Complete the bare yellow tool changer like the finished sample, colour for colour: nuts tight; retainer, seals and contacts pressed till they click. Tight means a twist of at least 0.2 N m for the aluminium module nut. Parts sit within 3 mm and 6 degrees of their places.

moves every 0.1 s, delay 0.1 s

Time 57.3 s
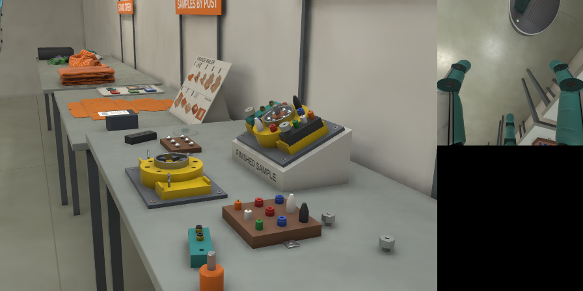C516 R383546407500600500598500522148t500416653i573542653m427542653e389512472

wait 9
R501500501
R508502505499502500500t500506500i495497500m505497500
R517503511497503500500t500512500i490494500m510494500
R528505521492502501500i490494500m510494500
R535507529486500502500t500509500i491495500m509495500
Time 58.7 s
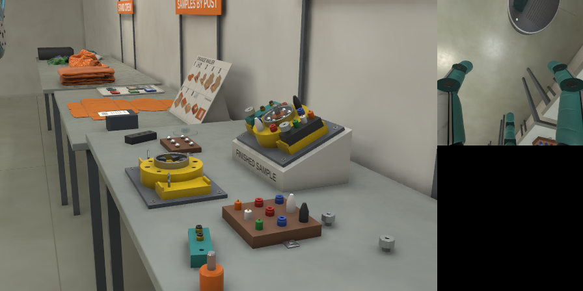C516 R386547409500600498598500520140t500422653i568539653m432539653e391514474

R539509535482499501500t500506500i491495500m509495500
R540509538482499498500t500505500i491495500m509495500
R538510541483500495500t500505500i491495500m509495500
R536510541484501491500t500507500i491495500m509495500
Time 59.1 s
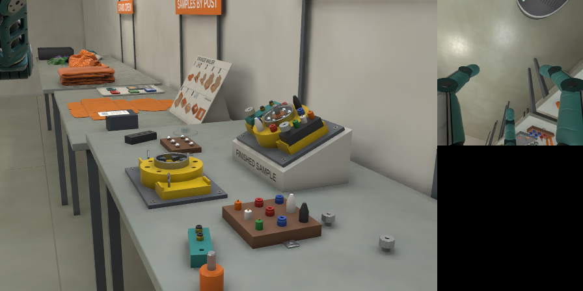C516 R403550423499596474598506520115t500432653i556533653m444533653e395526494

R534510541486501487500t500508500i490495500m510495500
R533510542488502484500t500508500i490494500m510494500
R530510543491504480500t500508500i491495500m509495500
R526510543494506477500t500508500i496498500m504498500
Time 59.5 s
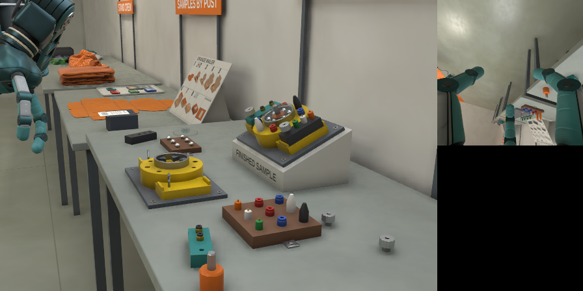C516 R418554440514587452598494517093t500440653i546526653m454526653e390533516

R522510541497507474500t500508500i496498500m504498500
R520509539501509472500t500508500
R517508536506510472500t500504500
R514507533509511473500t500501500
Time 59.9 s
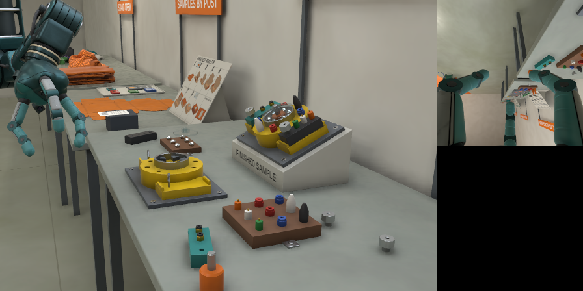C516 R429557458538574444591459507078t500450653i540523653m460523653e377534530

R513506530513513475500t500504499i495497499m505497499
R512505529517514476500t500503500i500500499m500500499
R510506528519515479500i501500500m499500500
R509506528521515481500
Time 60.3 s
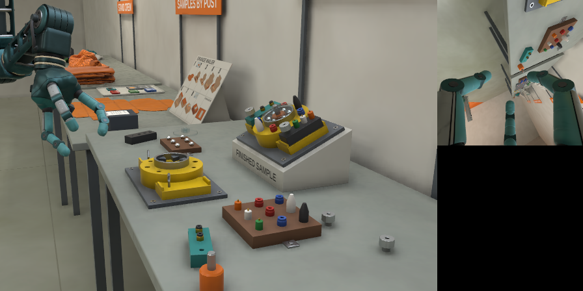C516 R435559472553566447569430482071t500454652i537521652m463521652e368533537

R509506528523514483500
R508506529525514485500
R508506531526514488500
R509505532526514490500
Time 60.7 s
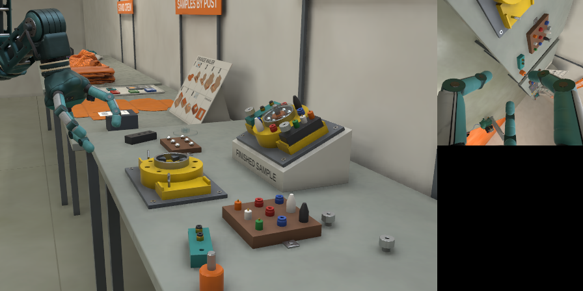C516 R439562485559568455542427445074t500455653i539523653m461523653e364532541

R509505535527513493500
R509506540528511496500
R508506544527508501500
R507507547525505506500
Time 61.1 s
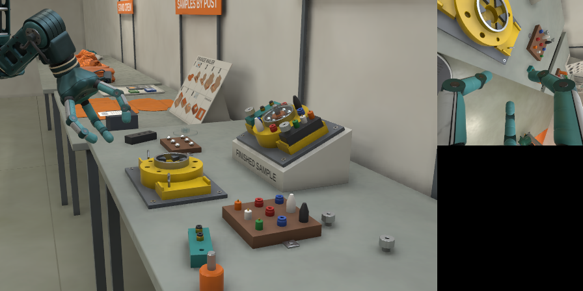C516 R442564501559576471521452415074t500455653i539523653m461523653e363532542

R507507549522501510500
R506507551519498513500
R505506552514496515500
R504506553510495516500
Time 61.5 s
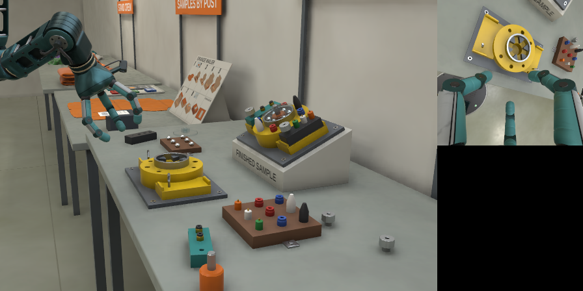C516 R444567523546589495521484404074t500455653i539523653m461523653e364533535

R503507554506493518500
R503507555502492518500
R502506556499492518500
R501506557497493518500
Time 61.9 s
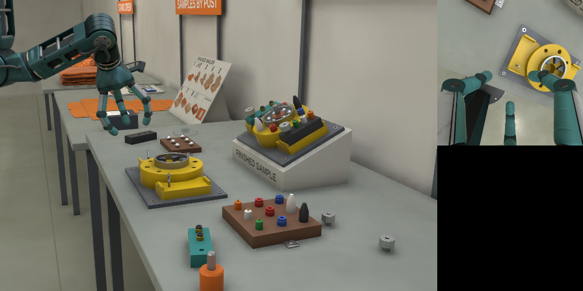C516 R444571546522597505532498405074t500455653i539523653m461523653e374534528

R499506557496498514500
R498507557497503508500
R496507558499509504500
R495506558500513501500
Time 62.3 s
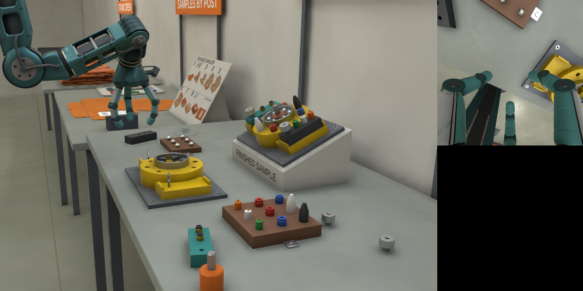C516 R443574570501600499535499406074t500455653i539523653m461523653e388534531

R495506557501516500500
R495507557502517499500
R495507556502518499500
R496508555502519499500
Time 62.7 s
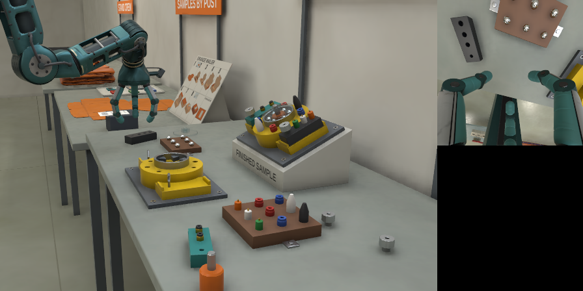C516 R440577595499600498513498401074t500455653i539523653m461523653e392533538

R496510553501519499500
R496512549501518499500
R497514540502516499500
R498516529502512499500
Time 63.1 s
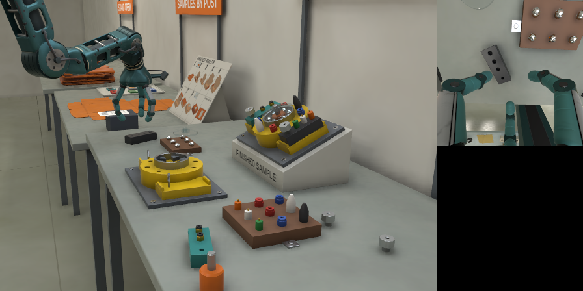C516 R437581617500600498486498401074t500455653i539523653m461523653e395531548

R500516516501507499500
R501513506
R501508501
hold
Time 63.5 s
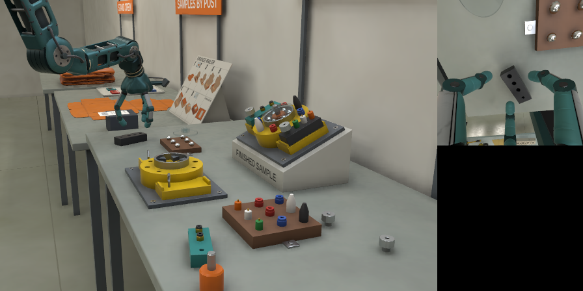C516 R436588625500600499474499403074t500455653i539523653m461523653e396529553

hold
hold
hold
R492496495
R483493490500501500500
